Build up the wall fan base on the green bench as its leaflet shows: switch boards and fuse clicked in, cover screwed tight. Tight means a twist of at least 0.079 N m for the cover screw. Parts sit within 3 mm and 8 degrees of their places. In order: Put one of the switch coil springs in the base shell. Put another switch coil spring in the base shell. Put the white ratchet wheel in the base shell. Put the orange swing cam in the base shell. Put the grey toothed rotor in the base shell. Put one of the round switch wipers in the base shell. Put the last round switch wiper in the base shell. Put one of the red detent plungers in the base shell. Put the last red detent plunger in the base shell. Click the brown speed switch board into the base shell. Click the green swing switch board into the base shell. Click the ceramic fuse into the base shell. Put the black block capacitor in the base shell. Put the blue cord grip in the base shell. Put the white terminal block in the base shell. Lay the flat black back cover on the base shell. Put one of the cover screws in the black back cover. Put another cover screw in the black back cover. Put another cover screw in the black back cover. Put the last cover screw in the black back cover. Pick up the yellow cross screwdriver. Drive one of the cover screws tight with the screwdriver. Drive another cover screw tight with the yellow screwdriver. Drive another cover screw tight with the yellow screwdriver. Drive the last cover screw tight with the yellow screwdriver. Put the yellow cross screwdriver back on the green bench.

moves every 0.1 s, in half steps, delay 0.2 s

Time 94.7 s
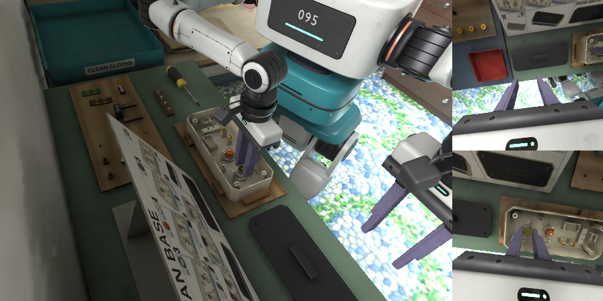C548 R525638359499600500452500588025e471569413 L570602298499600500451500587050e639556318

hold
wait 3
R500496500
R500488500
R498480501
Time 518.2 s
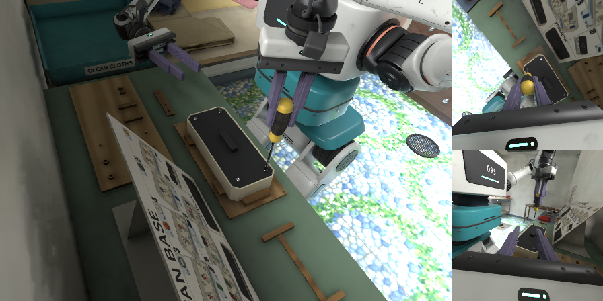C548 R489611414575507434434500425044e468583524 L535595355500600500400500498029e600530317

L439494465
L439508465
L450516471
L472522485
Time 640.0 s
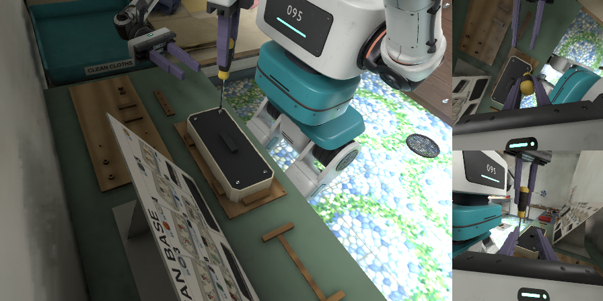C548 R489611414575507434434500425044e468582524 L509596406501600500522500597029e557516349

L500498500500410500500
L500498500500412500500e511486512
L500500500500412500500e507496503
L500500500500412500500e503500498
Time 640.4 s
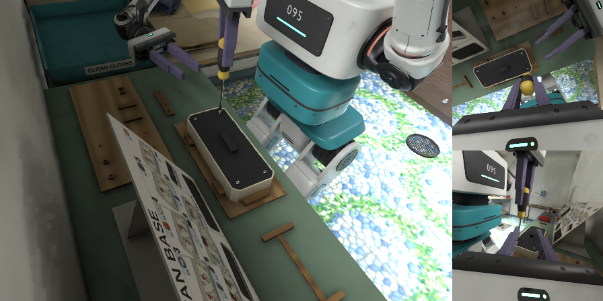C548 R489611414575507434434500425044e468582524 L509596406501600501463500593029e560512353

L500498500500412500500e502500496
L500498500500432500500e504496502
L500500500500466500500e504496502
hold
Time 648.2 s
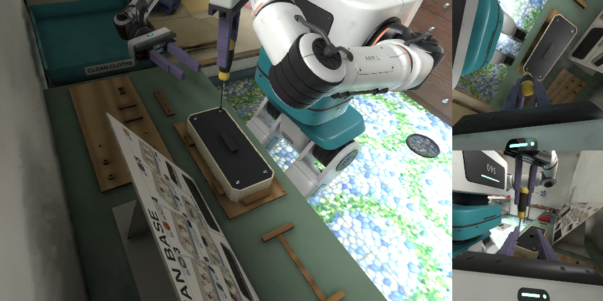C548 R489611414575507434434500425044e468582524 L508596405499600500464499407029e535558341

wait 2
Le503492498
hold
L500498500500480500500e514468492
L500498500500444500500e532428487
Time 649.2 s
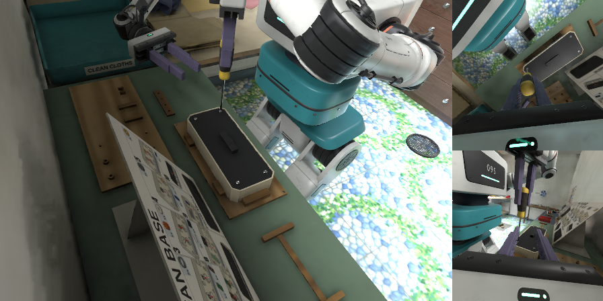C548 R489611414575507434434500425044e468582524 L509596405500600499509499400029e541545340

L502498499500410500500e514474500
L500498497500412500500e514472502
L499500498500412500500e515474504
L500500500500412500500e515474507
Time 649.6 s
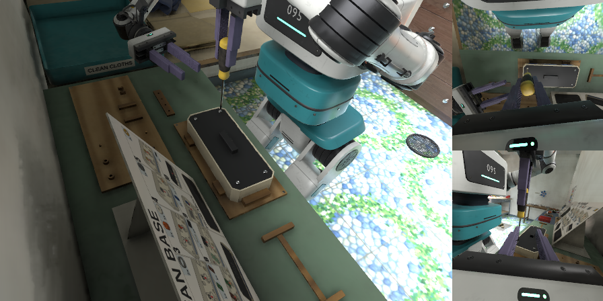C548 R489611414575507434434500425044e468582524 L509596405500600499570499428029e544538340

L502500499500412500500e515472507
L500500500500412500500e513474508
L500500500500412500500e507482507
L503500500500410500500
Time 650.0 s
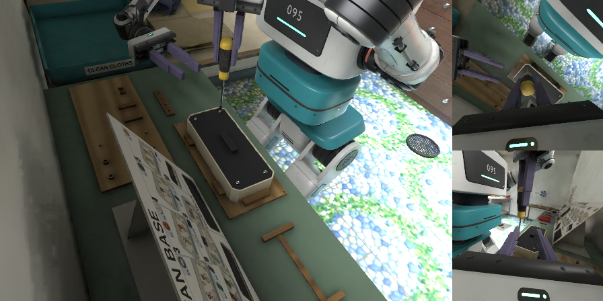C548 R489611414575507434433500425044e468582524 L509596405501600500599499488029e547532341

L501498502500410500500
L498498501499412498500e516472516
L498500501500412500500e517470517
L500500500500412500500e519470513
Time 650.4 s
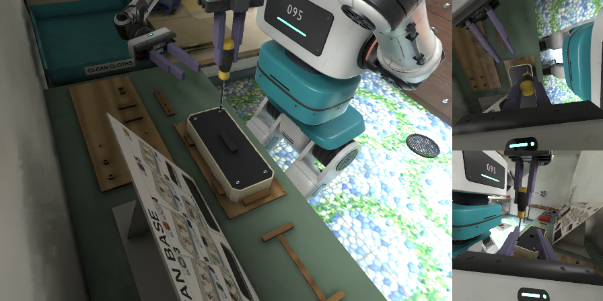C548 R489611414575507434434501425044e467582524 L509596405501600500580499560029e551526344

L500498500500412500500e519470516
L500500500500410500500e520472518
L500500500500410500500e520472518
L500498500500412500500e521472519
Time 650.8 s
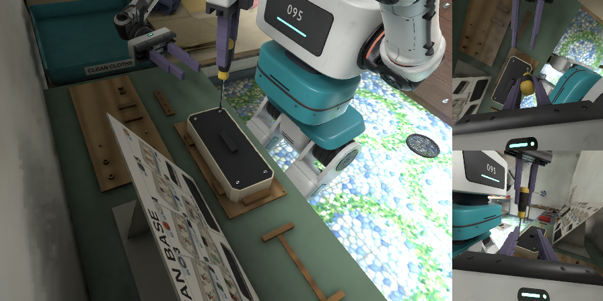C548 R489611414575507434434500425044e468582524 L509596405501600500532499595029e554521346

L500498500500412500500e521470522
L500498500500412500500e522472524
L500500500500412500500e518476522
L500500500500412500500e511488512
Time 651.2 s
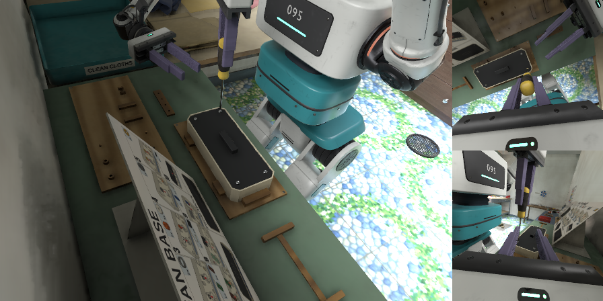C548 R489611414575507434434500425044e468582524 L509596406500600501457499590029e559513352

L500500500500410500500e504496502
L502500499500410500500e502500499
L500498500500432500500e504498502
L500498500500468500500e502498503
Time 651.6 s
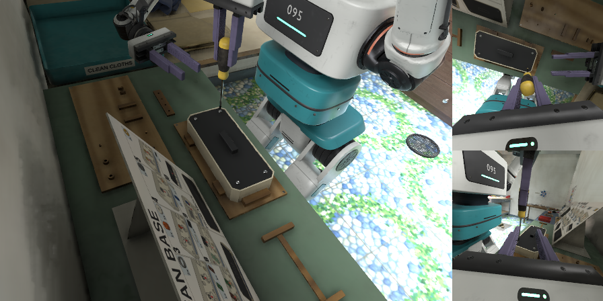C548 R489611414575507434434500425044e468582524 L508596406500600501414500550029e561511354

hold
hold
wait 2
L500500500
L500504500
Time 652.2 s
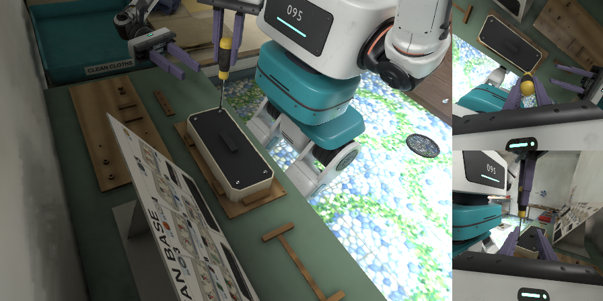C548 R489611414575507434434500425044e468582524 L508596405500600501404500530029e561511354

L500506500
L500504500
L498504501
L498506501
L500506500
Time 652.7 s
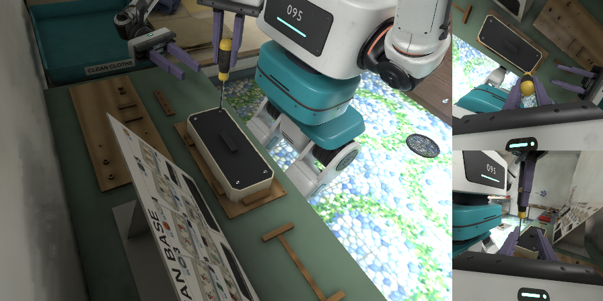C548 R489611414575507434434500425044e468582524 L508597405500600501405500530029e561511354

hold
hold
hold
L499504498
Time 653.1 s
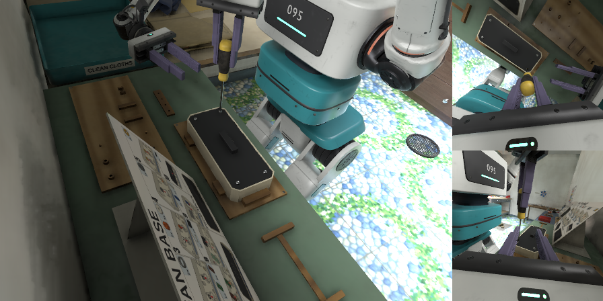C548 R489611414575507434434500425044e468582524 L508597406500600501405500530029e561511354

hold
L500504500
L500506500
hold
L499508498
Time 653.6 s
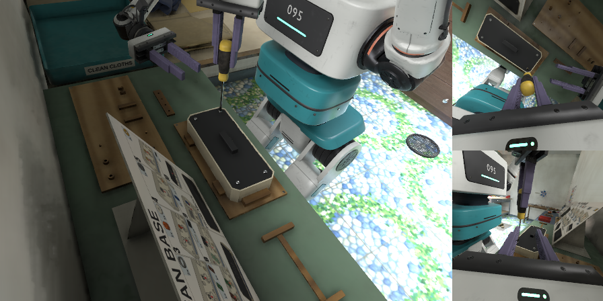C548 R489611414575507434434500425044e468582524 L508597406500600501405500530029e560512354

L502508499498512501500
L502508499498536501500
L500506497500552500500
L500506497500556500500
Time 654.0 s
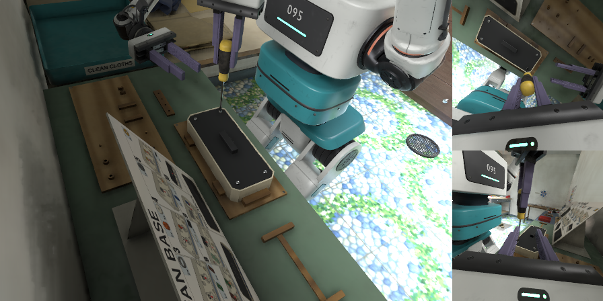C548 R489611414575507434434500425044e468582524 L509598406500600501407499537029e560512354

L499506498500558500500
L499508498500558500500
L499508498500558500500
L499506498500558500500
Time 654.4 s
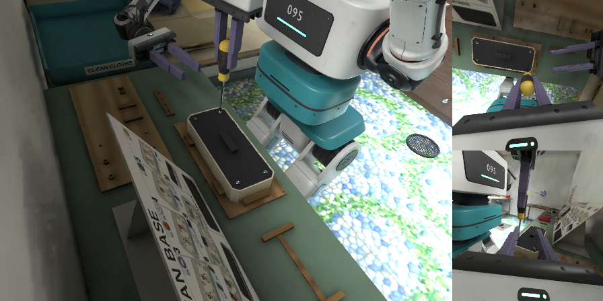C548 R489611414575507434434500425044e468582524 L509598406500600501431499572029e557516349

L500506500500558500500
L498506501500558500500
L498508501500558500500
L502508499501558502500
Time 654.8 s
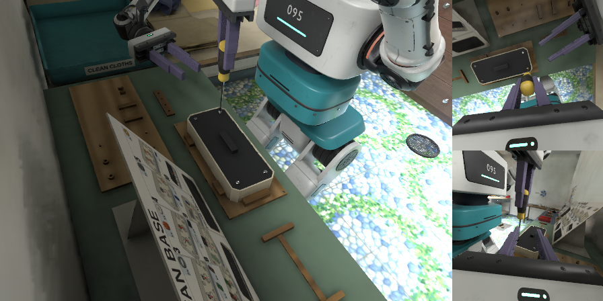C548 R489611414575507434434500425044e468582524 L509598406501600501467500595029e553521346

L502506499501558502500
L497506500502556499500
L499508498502556499500
L501508502500558500500
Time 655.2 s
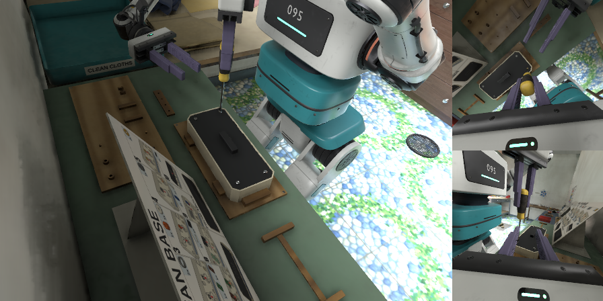C548 R489611414575507434434500425044e468582524 L509598406501600500510500599029e551526343

L503506500501558502500
L501506502500558500500
L499508498502558499500
L500508500502558499500
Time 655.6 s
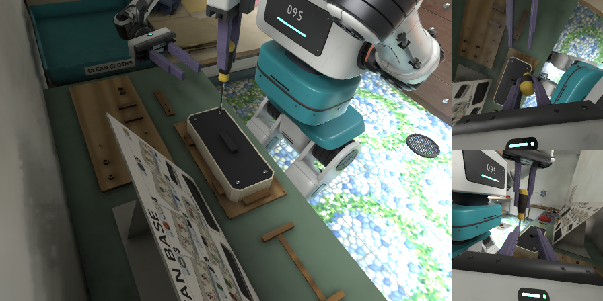C548 R489611414575507434433500425044e468582524 L510598405500600500551500586029e548531342

L500508500502558499500
L500506500502558499500
L500506500502558499500
L499508498502558499500
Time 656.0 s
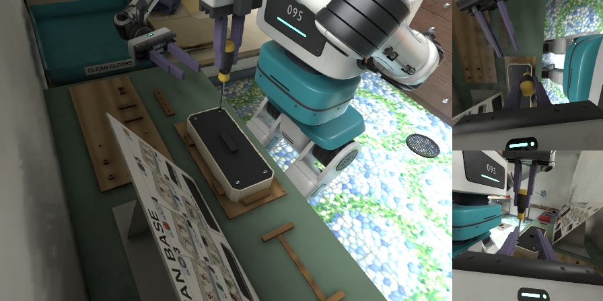C548 R489611414575507434433500425044e468582524 L509598405500600499582500557029e545536340

L499508498502558499500
L501508502500558500500
L501508502500558500500
L501508502500558500500
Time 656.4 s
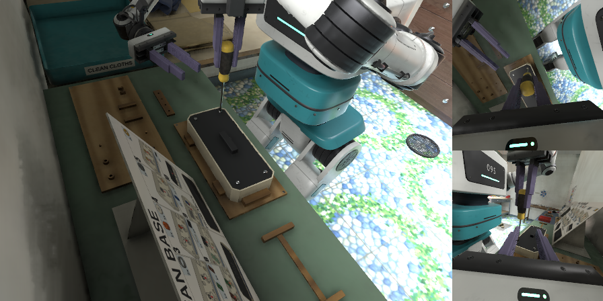C548 R489611414575507434434500425044e468582524 L509598405500600500599500517029e543541339

L499506498502558499500
L497508500500558497500
L496508501500558497500
L501508502500558500500
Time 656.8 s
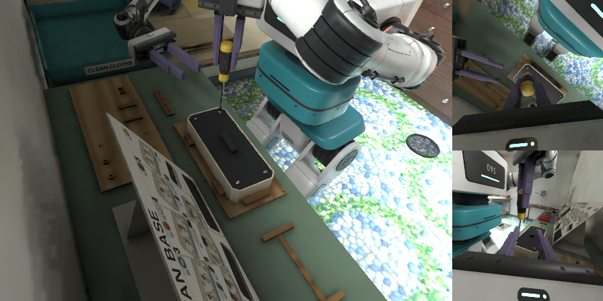C548 R489611414575507434434500425044e468582524 L509598405500600499596500474029e541545339

L501506502500558500500
L499508498502558499500
L499508498502558499500
L501508502500558500500
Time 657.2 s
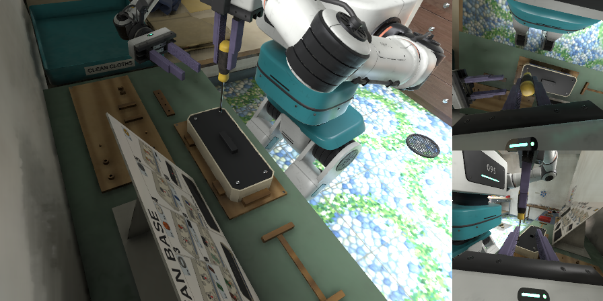C548 R489611414575507434434500425044e468582524 L509598405500600499576499435029e539549340

L501506502500558500500
L501506502500558500500
L500508500502558499500
L498508501500558497500
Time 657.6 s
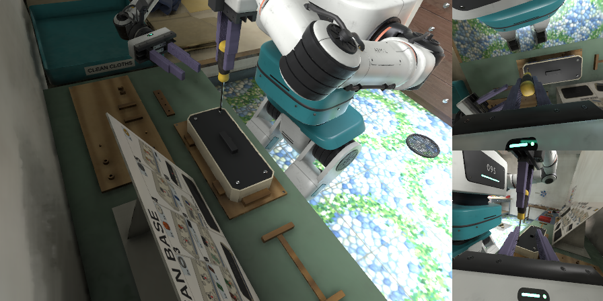C548 R489611414575507434434500425044e468582524 L508598405499600499542500409029e538552340

L500508503499558498500
L501506502500558500500
L500508500502556499500
L500508500502556499500
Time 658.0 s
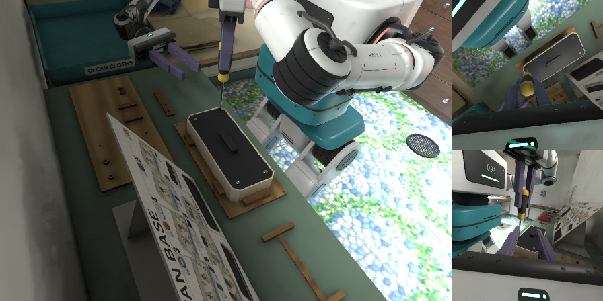C548 R489611414575507434434500425044e468582524 L508598405499600499499499400029e536556341

L501502502500544500500
L502496499500518500500
L502496499500498500500
L502498499500490500500
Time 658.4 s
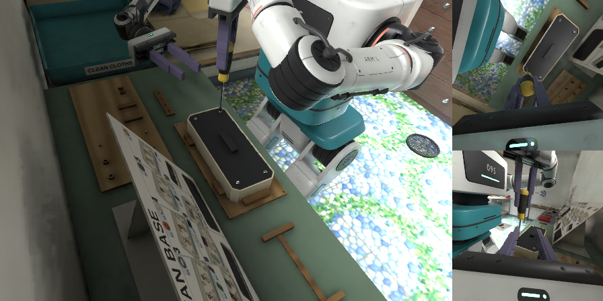C548 R489611414575507434434500425044e468582524 L508598405499600500466499406029e535559341

L500498500
L497496502499498498500
hold
L500496500
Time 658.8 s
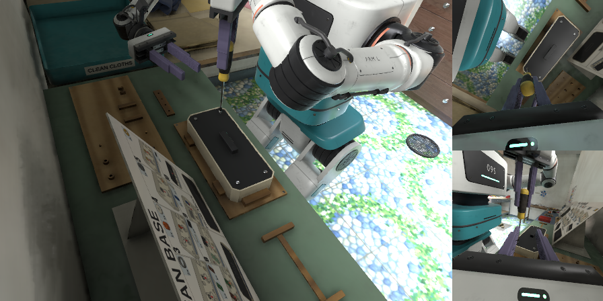C548 R489611414575507434434500425044e468582524 L508597405499600500470499405029e535558341

L502496499
L500496500
hold
hold
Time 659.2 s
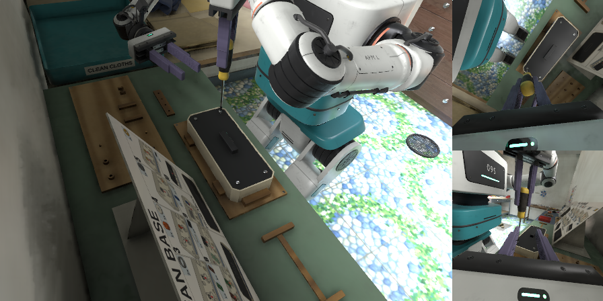C548 R489611414575507434434500425044e468582524 L508596405500600499470499405029e535558342

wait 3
L502500499501500502500e505492494
Le509490491
L502498499501480502500e516468489
L500498500500444500500e532430487
